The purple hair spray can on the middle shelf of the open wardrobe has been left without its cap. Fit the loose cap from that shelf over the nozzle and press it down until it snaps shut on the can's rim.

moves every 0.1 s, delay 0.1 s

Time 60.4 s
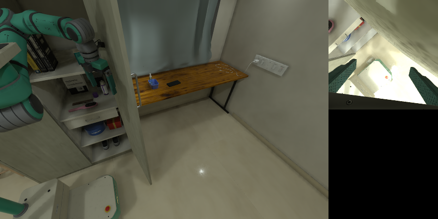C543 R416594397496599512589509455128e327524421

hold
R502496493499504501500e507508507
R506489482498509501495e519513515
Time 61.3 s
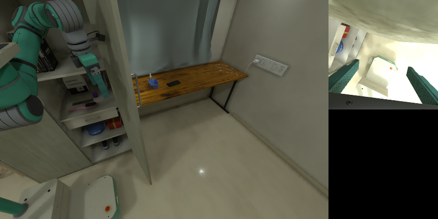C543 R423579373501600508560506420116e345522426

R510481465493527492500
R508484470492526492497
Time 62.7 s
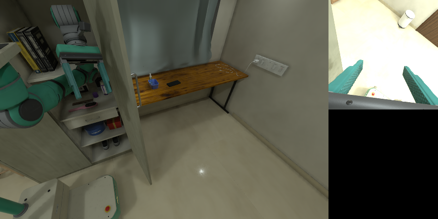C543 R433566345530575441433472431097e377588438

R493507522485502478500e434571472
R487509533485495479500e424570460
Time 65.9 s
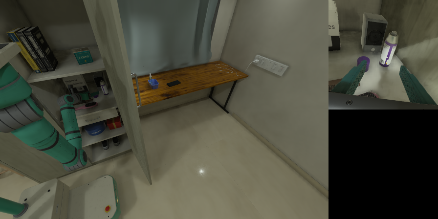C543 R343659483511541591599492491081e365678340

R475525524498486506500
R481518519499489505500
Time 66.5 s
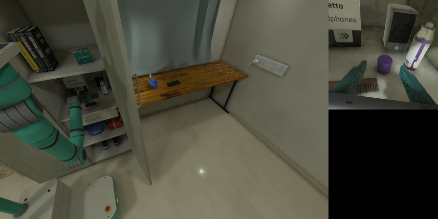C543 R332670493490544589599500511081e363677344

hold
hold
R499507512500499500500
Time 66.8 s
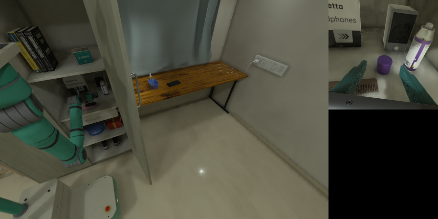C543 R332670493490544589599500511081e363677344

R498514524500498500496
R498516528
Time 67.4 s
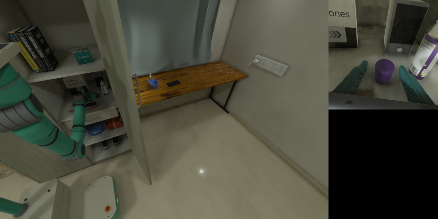C543 R331678507488544589599500513077e358675352

R500501502500500500503
hold
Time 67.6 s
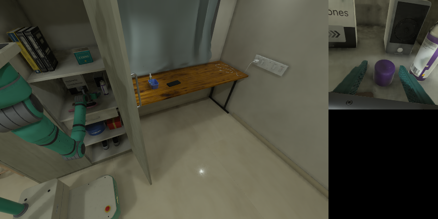C543 R331679508488544589599500513079e357675354

R500500500501500500460
R500500500500500500460
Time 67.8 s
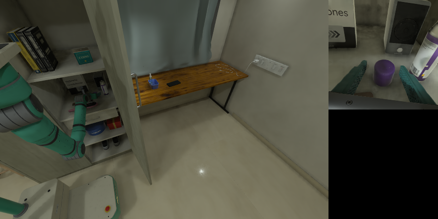C543 R331679508488544589599500513080e357675354

R500500500500500500468
R500499500
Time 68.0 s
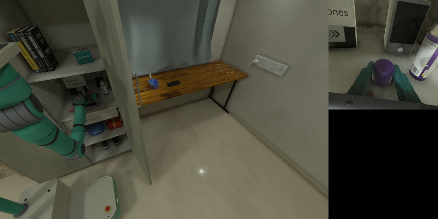C543 R331679508488544589599500513047e357675353

hold
hold
R501490499500500501500
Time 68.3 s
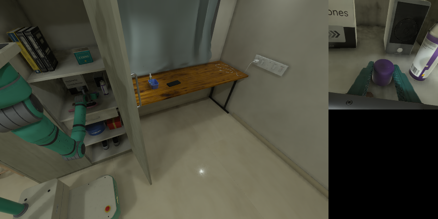C543 R331679508488544589599500513047e357675353

R503479499499500502500
R505469499500500502500
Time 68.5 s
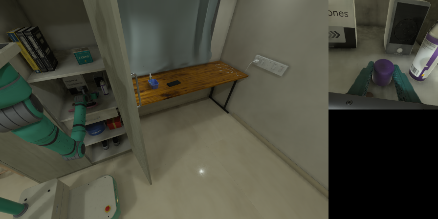C543 R331677508488543589599500513047e357675353

R506462499
R507456500503500501500
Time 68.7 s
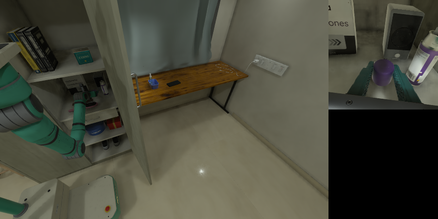C543 R332670507487543589599502513047e357675355

R508452501505500502500
R511452503506500501500e492496511
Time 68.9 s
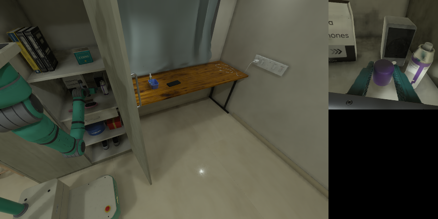C543 R333661507487542590599502513047e356674357

R515453506507500500500
R521459511506501499500
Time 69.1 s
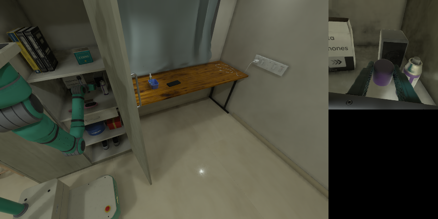C543 R335653508487539591599503513046e354673360

R528468515505502499500
R528483516502502499500
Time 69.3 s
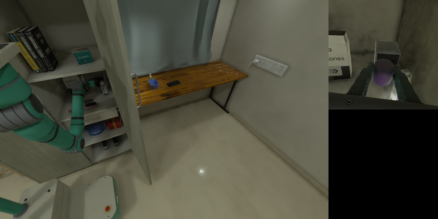C543 R340641510487534593599501513046e353672364

R527496514500503499500
R521502511499503500500
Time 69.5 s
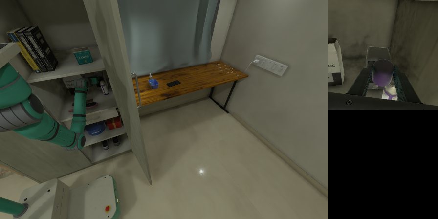C543 R347637513489532594599500512046e353670368

R514504508498502500500
R507503504
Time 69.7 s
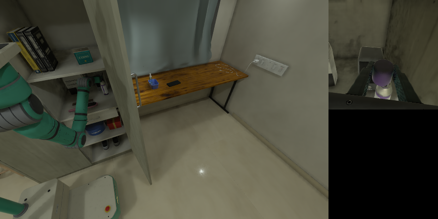C543 R351637516491533594600500510046e354670370

hold
hold
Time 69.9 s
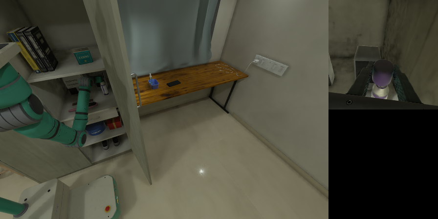C543 R353638517492534594600500509046e354669371

R502508500497500500500
R503516501494500499500
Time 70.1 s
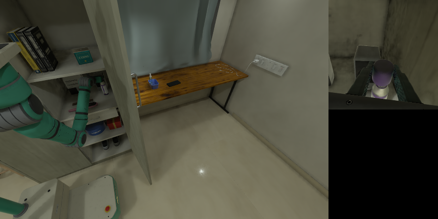C543 R353638517492534594600500509046e354669371

R501519501493500499500
R500518501493500499500
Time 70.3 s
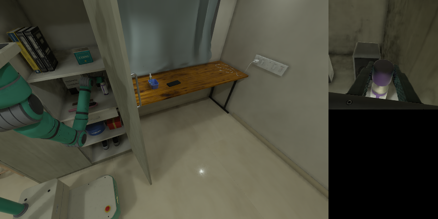C543 R354641517492538592600500509046e354669372

R500514501
R500510500e498501498
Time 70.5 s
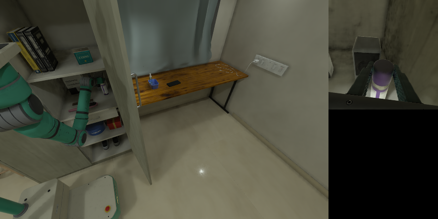C543 R354645517492543590600500509046e353668373

R500508499
R500507500
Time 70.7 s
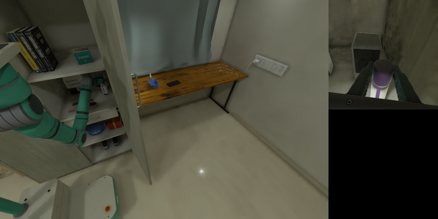C543 R354648517492544590600500509046e353669372

R500510500
R500512500
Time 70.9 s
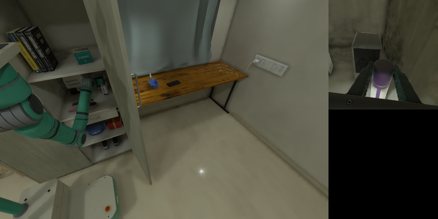C543 R354648517492543590600500509046e353669371

hold
R501511500
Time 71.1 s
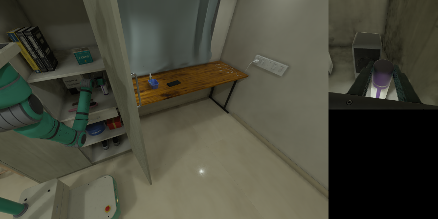C543 R354648517492542590600500509046e353669371

R501507500
R501502500
R501498500
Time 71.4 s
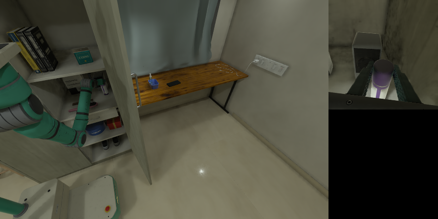C543 R354648517492542590600500509046e353669371

R501494500
R500493500
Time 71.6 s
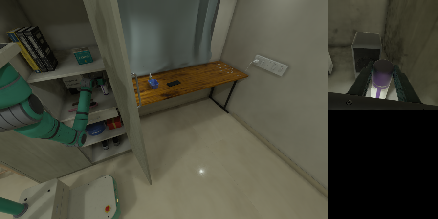C543 R354648517492543590600500509046e353669372

hold
hold
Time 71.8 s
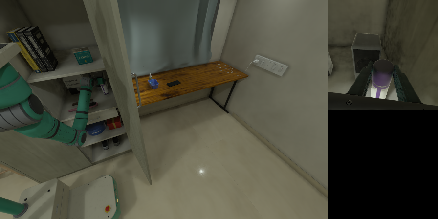C543 R354647517492544590600500509046e353668373

hold
R500502500
R500504500
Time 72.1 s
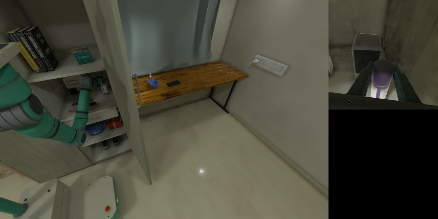C543 R354646517492544590600500509046e353668373

R500504500
R500503500500500500528
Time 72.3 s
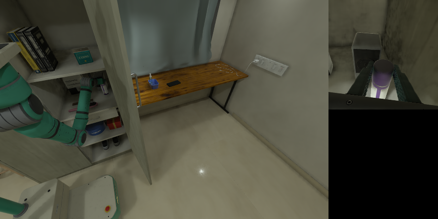C543 R354647517492544590600500509046e353669372

hold
hold
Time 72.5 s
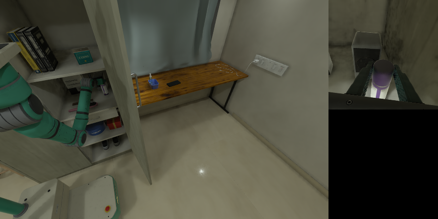C543 R354648517492544590600500509064e353669372

hold
R501500498
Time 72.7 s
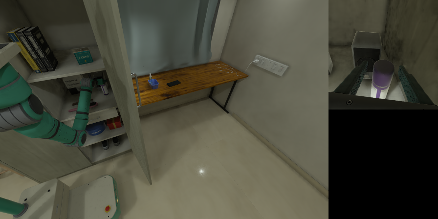C543 R354648517492544590600500509074e353669372

R502500487
R503500475
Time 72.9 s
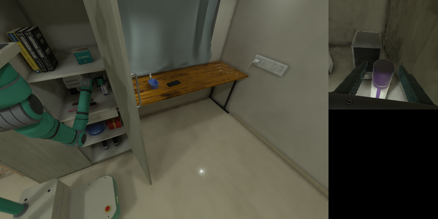C543 R354648516492544590600500509074e353669372

R504501463
R505501456500500501506
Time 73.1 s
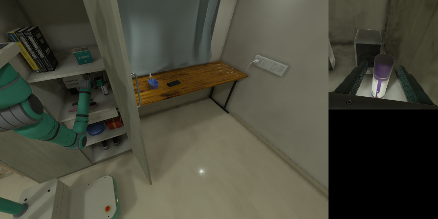C543 R354648510492544590600500509074e355671367

R505500453
R505500453500500500504
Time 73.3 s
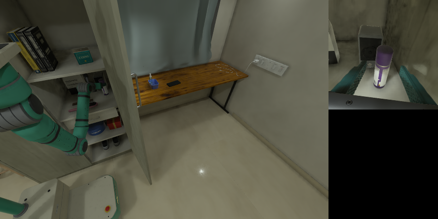C543 R355648499492543590600500509080e359674359

R505500458
R504500468
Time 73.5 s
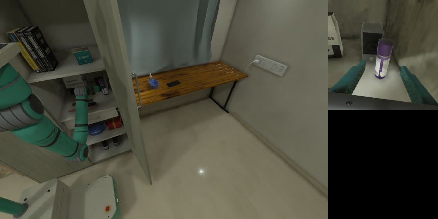C543 R356648491492543590600500509085e363676350

R502501482
hold
